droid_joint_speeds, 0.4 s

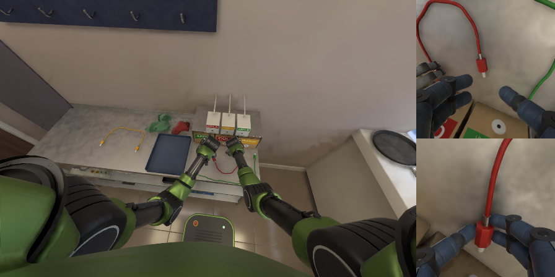R joints -15 20 57 -30 -49 -113, 621 -96 18, 4 15 -99, -83 55 5, 15, tips 0 -19 146, 12 13 147, -12 13 147. L joints -25 8 90 -26 -103 -54, 520 52 114, 26 -23 -94, -16 95 -28, 31, tips 0 25 145, 12 -24 147, -12 -24 147. Torso joints 816. Base. Camera 104 8 950, 55 7 -83, 12 -99 0

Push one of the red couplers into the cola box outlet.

[0.00, 0.00, 0.00, 0.00, 0.00, 0.00, 1.00, 0.000, 0.048, -0.031, 0.000, -0.038, -0.021, 0.000, -0.039, -0.022, 0.00, 0.00, 0.00, 0.00, 0.00, 0.00, 0.74, 0.000, 0.000, 0.000, 0.000, 0.000, 0.000, 0.000, 0.000, 0.000, 0.000, 0.000, 0.000, 0.000]
